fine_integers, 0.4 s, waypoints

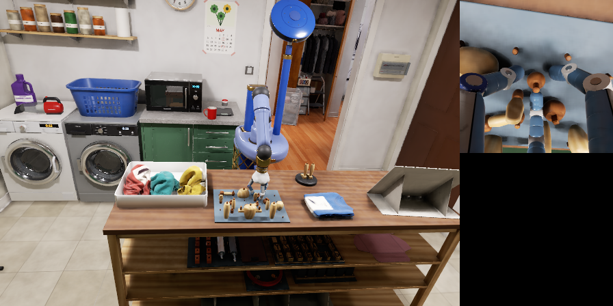R 546 -121 25, 0 0 -100, 46 89 0, 35, tips 0 -25 146, 22 13 146, -22 13 146. Base. Camera 1718 -512 860, -88 17 -44, 15 99 7
54564,-12149,2481,-7360,-30527,-27,3496,0,-2547,14648,2208,1286,14639,-2199,1274,14650,0,0,0

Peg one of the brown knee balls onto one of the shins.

54571,-12150,2505,-7363,-30532,-27,2083,0,-1719,14649,1449,831,14638,-1592,914,14654,17,1,0
